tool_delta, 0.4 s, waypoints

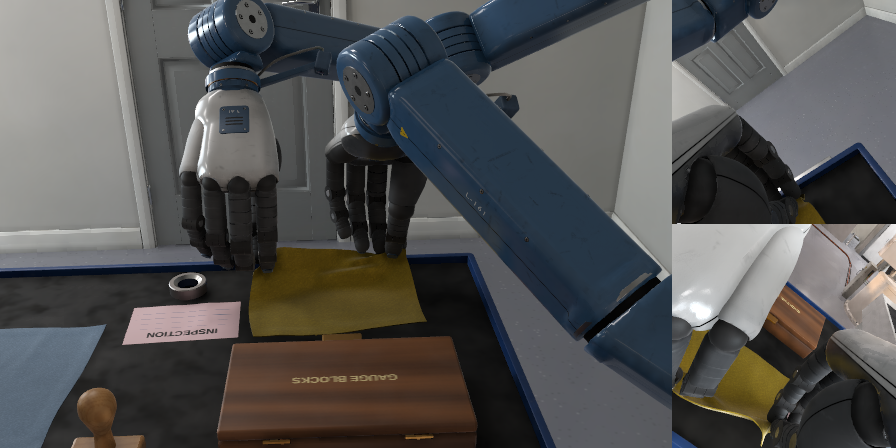R -103 404 774, 0 100 -1, 7 -1 -100, 0, tips 21 66 172, 30 79 177, 6 76 176, -18 75 173, -39 77 155. L 62 404 793, 0 100 0, 6 0 -100, 0, tips 21 -64 173, 30 -80 177, 6 -76 176, -18 -75 173, -39 -79 155. Camera 453, -1 43 90, 100 2 0

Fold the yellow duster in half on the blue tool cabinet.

R501505470t503509497i499490496m500498499r500500500l500500500 L500505470t503489496i499511496m500501499r500499500l500501500
